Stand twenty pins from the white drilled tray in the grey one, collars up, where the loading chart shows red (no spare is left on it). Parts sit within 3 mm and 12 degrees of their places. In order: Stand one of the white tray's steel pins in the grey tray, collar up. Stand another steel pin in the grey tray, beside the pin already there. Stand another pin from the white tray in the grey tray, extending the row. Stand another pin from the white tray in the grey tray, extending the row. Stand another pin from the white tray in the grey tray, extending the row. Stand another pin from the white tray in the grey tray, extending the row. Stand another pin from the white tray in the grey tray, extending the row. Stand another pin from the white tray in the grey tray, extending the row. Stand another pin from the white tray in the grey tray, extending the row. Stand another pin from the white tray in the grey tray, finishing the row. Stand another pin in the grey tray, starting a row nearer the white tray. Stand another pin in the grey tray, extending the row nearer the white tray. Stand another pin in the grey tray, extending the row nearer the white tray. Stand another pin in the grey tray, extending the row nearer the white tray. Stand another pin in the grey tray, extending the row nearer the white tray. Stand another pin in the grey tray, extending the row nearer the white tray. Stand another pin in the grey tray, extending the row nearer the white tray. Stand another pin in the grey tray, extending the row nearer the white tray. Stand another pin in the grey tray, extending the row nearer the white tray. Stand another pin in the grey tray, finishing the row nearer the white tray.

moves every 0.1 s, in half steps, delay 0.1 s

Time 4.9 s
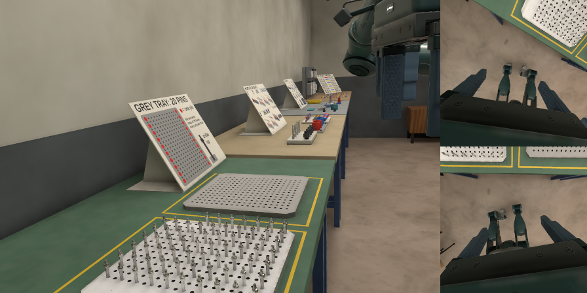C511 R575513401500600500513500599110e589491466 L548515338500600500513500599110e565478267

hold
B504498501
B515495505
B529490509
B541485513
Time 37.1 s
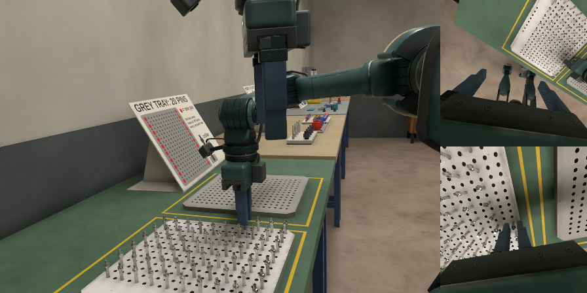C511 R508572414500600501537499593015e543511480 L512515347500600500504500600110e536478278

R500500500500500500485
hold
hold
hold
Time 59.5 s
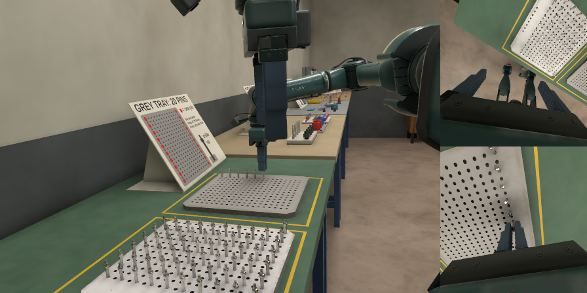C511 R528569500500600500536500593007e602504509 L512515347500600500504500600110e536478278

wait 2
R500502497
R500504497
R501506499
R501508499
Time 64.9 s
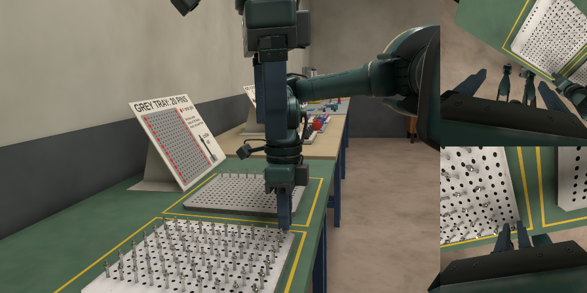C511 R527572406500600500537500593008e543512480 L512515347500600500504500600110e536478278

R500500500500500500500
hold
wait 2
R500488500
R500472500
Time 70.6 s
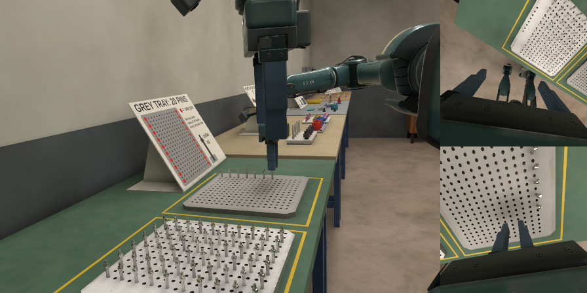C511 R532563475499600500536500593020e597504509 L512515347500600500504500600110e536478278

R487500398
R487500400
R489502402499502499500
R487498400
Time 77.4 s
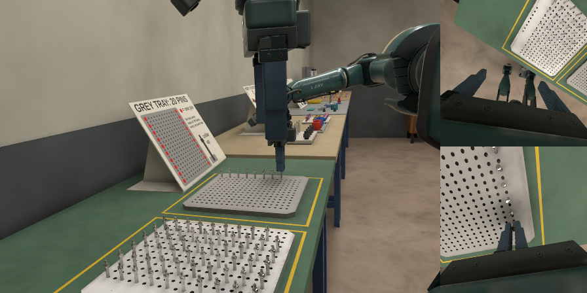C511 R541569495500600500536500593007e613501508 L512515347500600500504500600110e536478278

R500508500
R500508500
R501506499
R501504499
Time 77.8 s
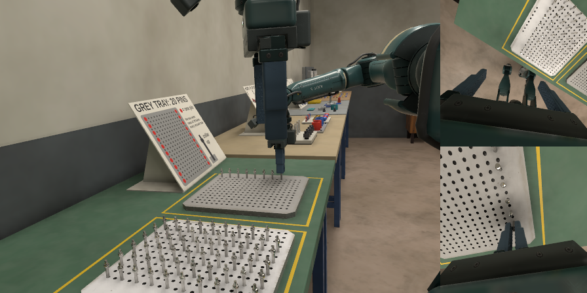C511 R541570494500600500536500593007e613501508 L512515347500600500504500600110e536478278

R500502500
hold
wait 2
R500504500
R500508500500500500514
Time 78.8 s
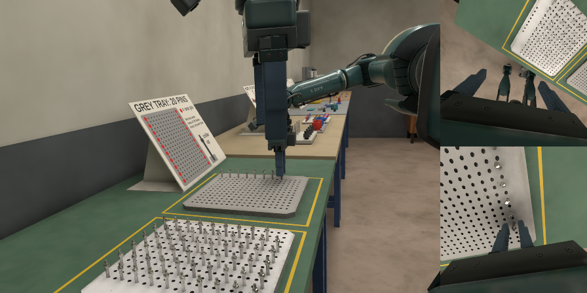C511 R541572494500600500536500593020e613501508 L512515347500600500504500600110e536478278

hold
R500486500
R499470499
R499464493
R498466483
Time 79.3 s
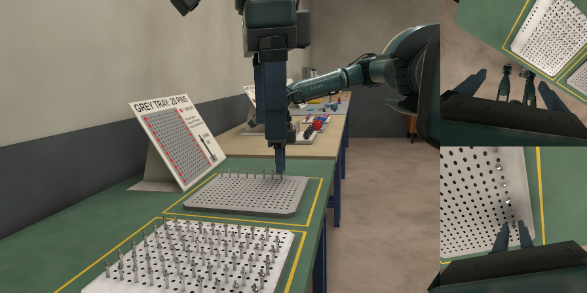C511 R541568494500600500536500593020e613501508 L512515347500600500504500600110e536478278

R490476460
R481486436
R479494418
R477500410
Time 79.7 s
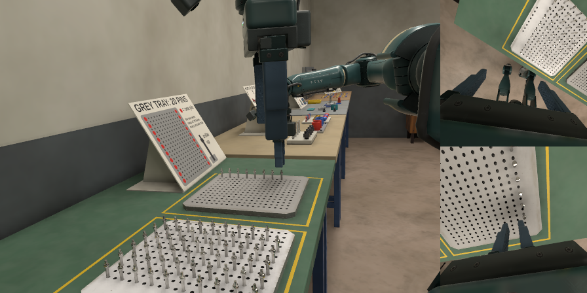C511 R538563483500600501536500593020e607502509 L512515347500600500504500600110e536478278

R476502408
R476502408
R476502408e418504491 Le500500500
R474502407
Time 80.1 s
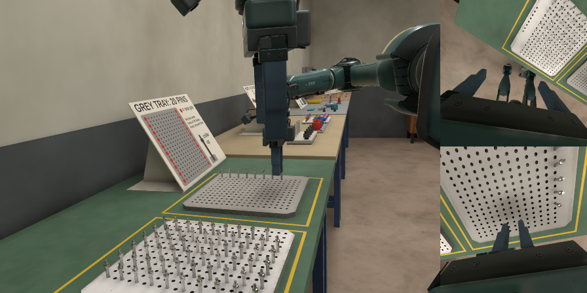C511 R533563465500600501536499593020e594504509 L512515347500600500504500600110e536478278

R474498407
R477498404
R477498401
R476498403499502501500
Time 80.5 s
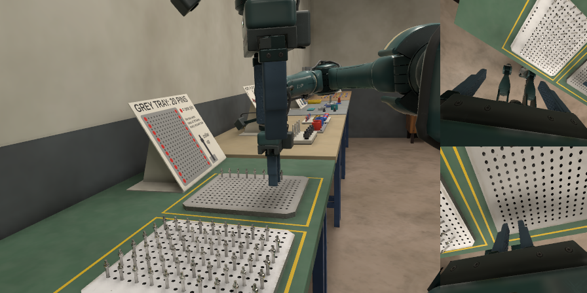C511 R528563444500600501536499593020e574505503 L512515347500600500504500600110e536478278

R473500405e410504444
R471502407e415498440
R473502405
R473502405
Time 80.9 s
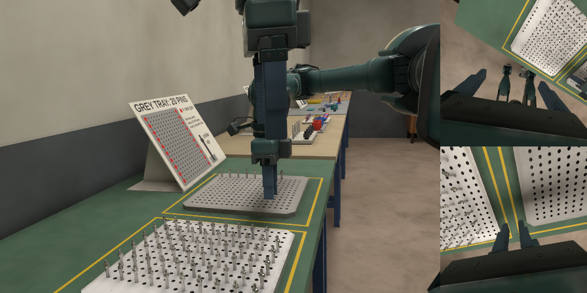C511 R521563420500600501537500593020e549506487 L512515347500600500504500600110e536478278

R478504414
R485506430
R489510453
R495512474
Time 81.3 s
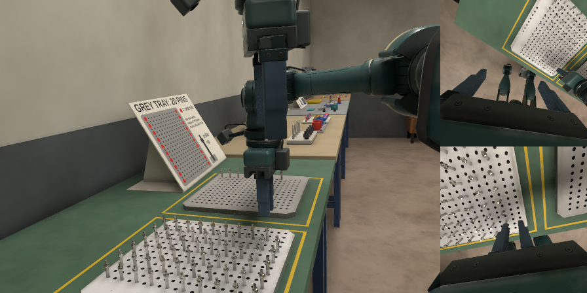C511 R517564402500600501537500593020e538508474 L512515347500600500504500600110e536478278

R499510490
R499506499
hold
hold
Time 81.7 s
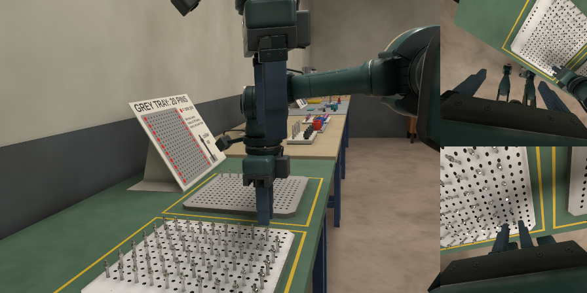C511 R517566400499600500537500593020e537509472 L512515347500600500504500600110e536478278

hold
R503516500
R503532500500500500495
R501530501
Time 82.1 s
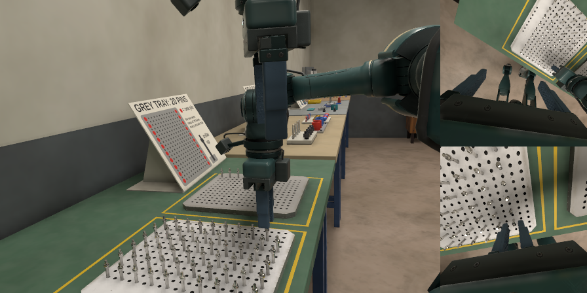C511 R517570400499600500537500593018e538511472 L512515347500600500504500600110e536478278

R500520500
R500510500
hold
hold
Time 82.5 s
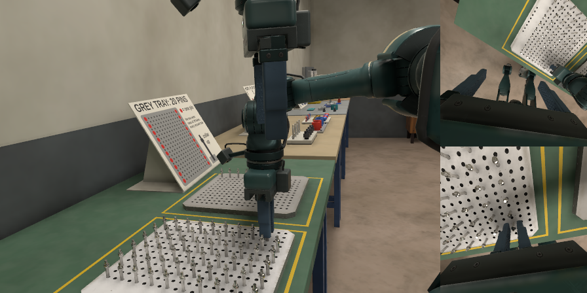C511 R517572400499600500537500593015e538512472 L512515347500600500504500600110e536478278

R500500500500500500485
hold
hold
hold
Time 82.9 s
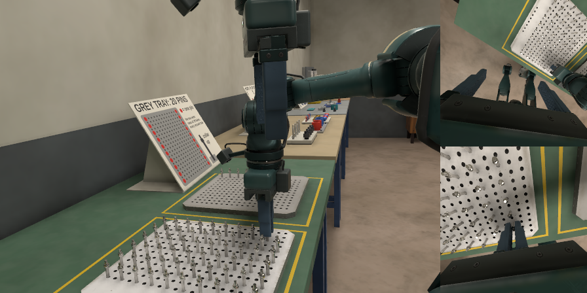C511 R517572400499600500537500593007e538512472 L512515347500600500504500600110e536478278

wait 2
R500488500
R500472500
R501458501
R503450506
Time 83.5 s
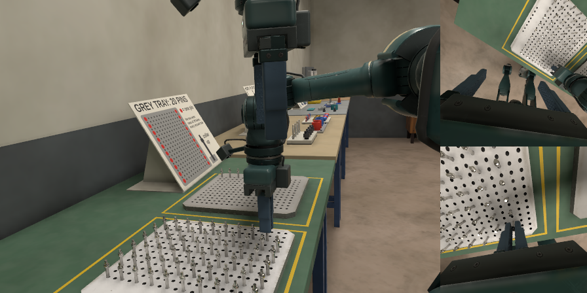C511 R517568400499600500537500593007e538509473 L512515347500600500504500600110e536478278

R509454522
R515466540
R523478563
R528488580
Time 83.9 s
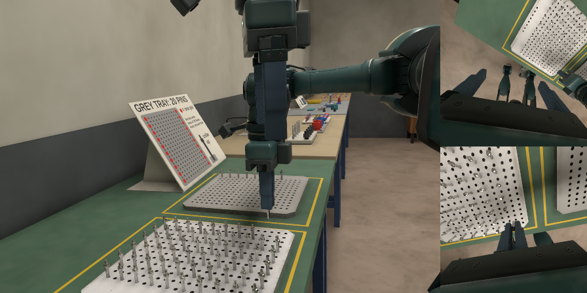C511 R520559407499600500537500593007e543506481 L512515347500600500504500600110e536478278

R532494590
R534500593e583492573
R531502593e589488567
R530500592
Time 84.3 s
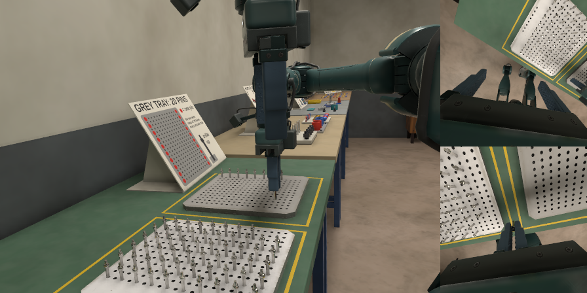C511 R527558427499600500537501593007e561504497 L512514347500600500504500600110e536478278

R531500593
R533500595
R531498593
R530498592
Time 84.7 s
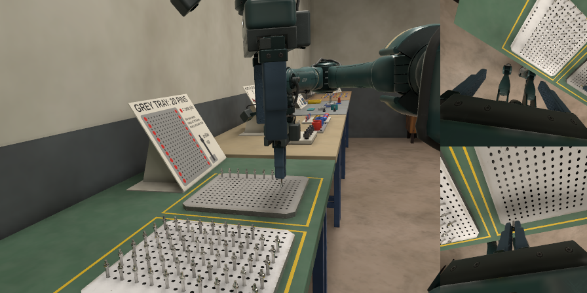C511 R534558448499600500537501593007e585504507 L512515347500600500504500600110e536478278

R530500592501498499500
R529502593
R529506593
R529508593
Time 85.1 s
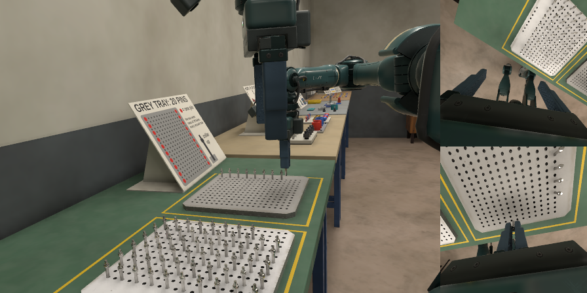C511 R540558469500600500536500593007e606503509 L512515347500600500504500600110e536478278

R527512592
R525518586
R521530565
R514538542
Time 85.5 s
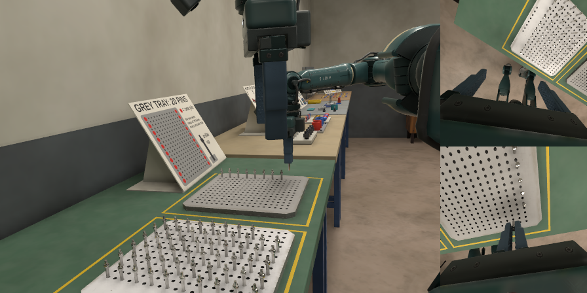C511 R546562488500600500536500593007e619501507 L512515347500600500504500600110e536478278

R506534521
R504524507
R501514501
R500506500
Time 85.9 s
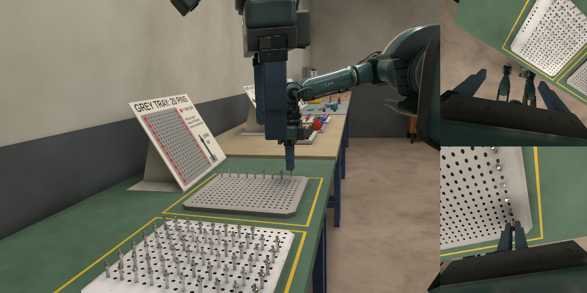C511 R547569493500600500536500593007e620500507 L512515347500600500504500600110e536478278

hold
hold
R499502499
R499506499
R499508499
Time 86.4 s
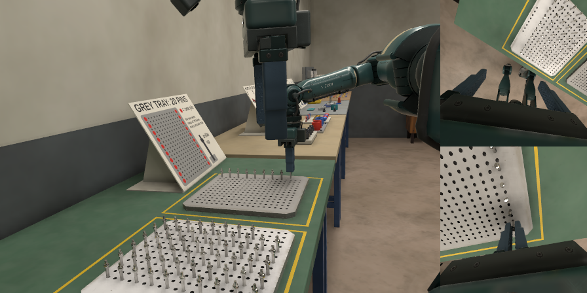C511 R547569492500600500536500593007e619500507 L512515347500600500504500600110e536478278

R500510497
R500508500
R500504500
hold
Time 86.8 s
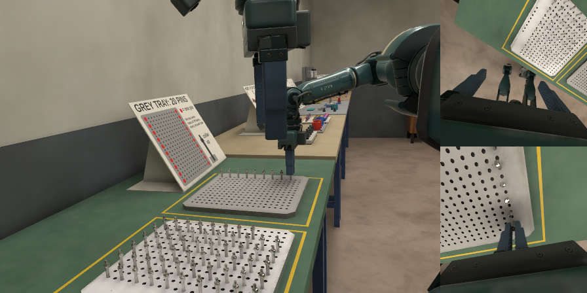C511 R547571492500600500536500593007e619500507 L512515347500600500504500600110e536478278

hold
hold
R500504500
R500508500500500500514
R499506501500500500513
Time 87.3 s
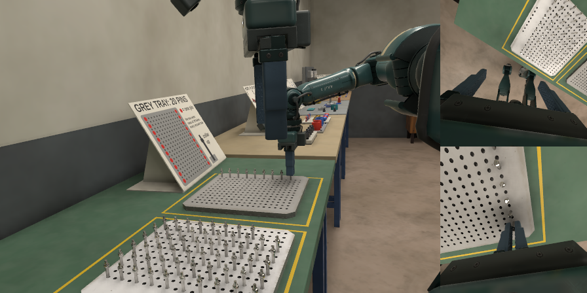C511 R547572492500600500536500593007e619500507 L512515347500600500504500600110e536478278

hold
hold
hold
hold
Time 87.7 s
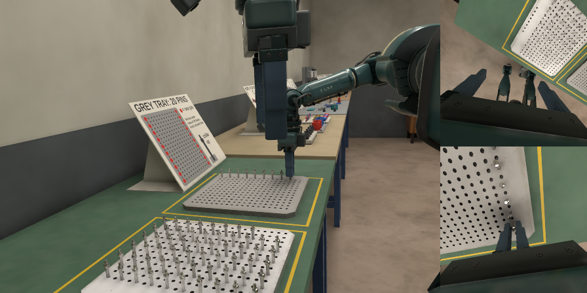C511 R547572492500600500536500593020e619500507 L512515347500600500504500600110e536478278

hold
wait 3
R501484499
R501470499
R497464494
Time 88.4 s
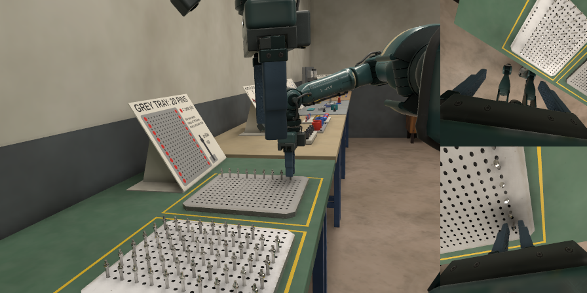C511 R547571492500600500536500593020e619500507 L512515347500600500504500600110e536478278

R494466484
R486474464
R477484442
R468494424
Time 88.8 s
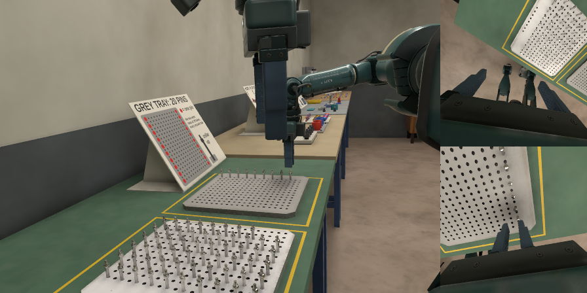C511 R545563486500600500536500593020e615501508 L512515347500600500504500600110e536478278

R464502411
R463502406
R463498409e407510499
R461500411e404504493
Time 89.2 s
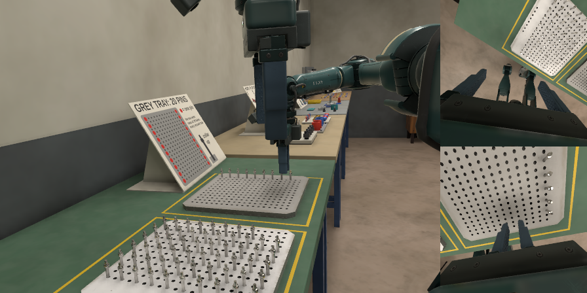C511 R538563469500600501536499593020e601503509 L512515347500600500504500600110e536478278

R461504411e402504485
R463502412
R463498409
R463500409
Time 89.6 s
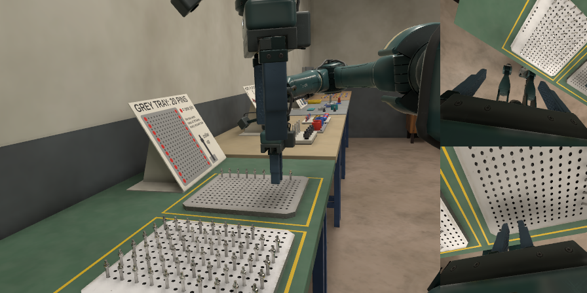C511 R529563447500600501536499593020e573505503 L512515347500600500504500600110e536478278

R461502411499502501500
R463502409e410504444
R464500408e414500436
R463500409e419500430
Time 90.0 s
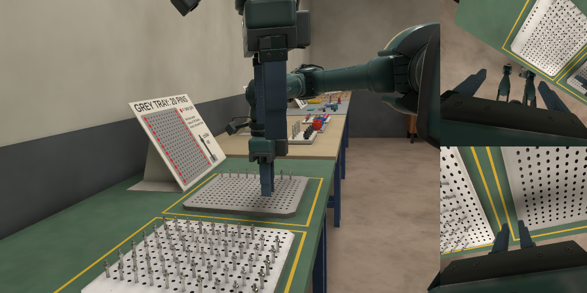C511 R520564426500600501537500593020e553506490 L512515347500600500504500600110e536477278

R463500412
R466502422
R472504434
R482508454
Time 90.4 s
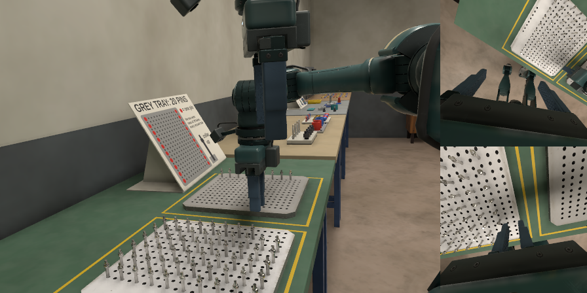C511 R513564408500600500537500593020e539507476 L512515347500600500504500600110e536478278

R491510476
R495510491
R496508498
hold
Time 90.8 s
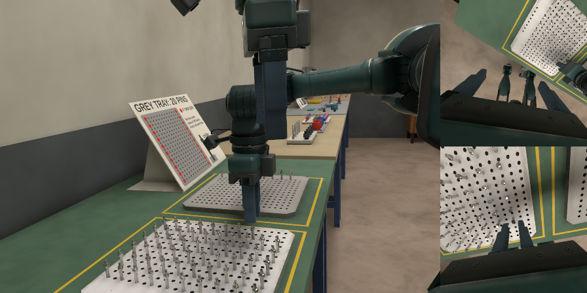C511 R511566403499600500537500593020e538508473 L512515347500600500504500600110e536478278

hold
hold
hold
R501516499
R501532499500500500495
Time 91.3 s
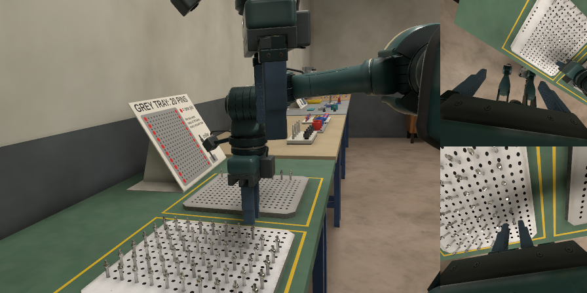C511 R511568403499600500537500593020e538509473 L512515347500600500504500600110e536478278

R500528500
R500518500
hold
hold
